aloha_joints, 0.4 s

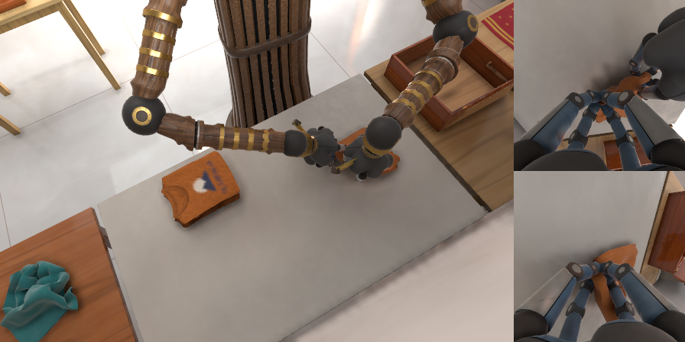R joints 49 60 -121 106 80 -41 -2, 479 30 800, -12 63 -77, 59 66 46, 3, tips 0 -9 179, 8 1 179, 4 14 179, -16 2 181. L joints 28 54 -86 94 58 -102 113, 613 45 878, -11 8 -99, -65 -76 1, 2, tips 0 11 180, 8 0 180, -2 -10 181, -18 -2 178. Torso joints 429. Base. Camera 944 -361 1855, -42 9 -90, 35 93 -7
[0.491, 0.943, -1.505, 1.639, 1.006, -1.781, 1.964, 0.01, 0.000, 0.011, 0.180, 0.008, 0.000, 0.180, -0.002, -0.010, 0.181, -0.018, -0.002, 0.178, 0.861, 1.044, -2.109, 1.845, 1.396, -0.712, -0.031, 0.02, 0.000, -0.009, 0.179, 0.008, 0.001, 0.179, 0.004, 0.014, 0.179, -0.016, 0.002, 0.181, 0.429, 0.000, 0.000, 0.000]

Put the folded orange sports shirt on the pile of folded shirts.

[0.492, 0.944, -1.504, 1.641, 1.008, -1.783, 1.964, 0.00, 0.000, -0.002, 0.172, -0.009, 0.000, 0.169, 0.000, 0.010, 0.169, -0.004, 0.000, 0.171, 0.844, 1.070, -2.115, 1.880, 1.330, -0.712, 0.060, 0.00, 0.000, 0.016, 0.163, -0.024, 0.000, 0.153, 0.000, -0.020, 0.155, 0.023, 0.000, 0.154, 0.429, 0.000, 0.000, 0.000]
